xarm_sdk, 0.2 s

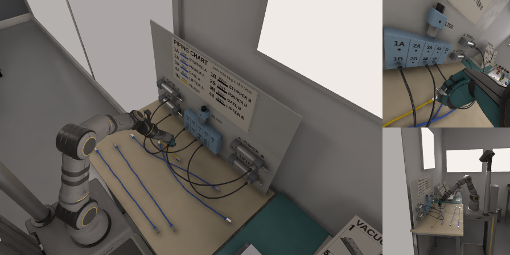R 504 95 123, 25 11 -96, 50 -87 3, 8, tips 13 30 104, 19 50 105, 3 50 105. Base. Camera 106 -515 1058, 43 49 -75, 76 -65 1
arm.set_servo_cartesian([503.9, 95.1, 122.8, 178.2, -15.5, 30.3])
arm.set_gripper_position(85)
arm.move_thumb(12.9, 29.7, 103.8)
arm.move_index(18.6, 50.1, 104.8)
arm.move_middle(3.0, 50.4, 104.8)
base.move(0.0, 0.0, 0.0)

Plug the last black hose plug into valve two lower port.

arm.set_servo_cartesian([524.7, 97.8, 123.7, 179.3, -17.7, 19.1])
arm.set_gripper_position(0)
arm.move_thumb(15.7, 51.5, 94.2)
arm.move_index(17.2, 37.1, 99.6)
arm.move_middle(3.6, 41.7, 100.8)
base.move(0.0, -0.2, 0.0)
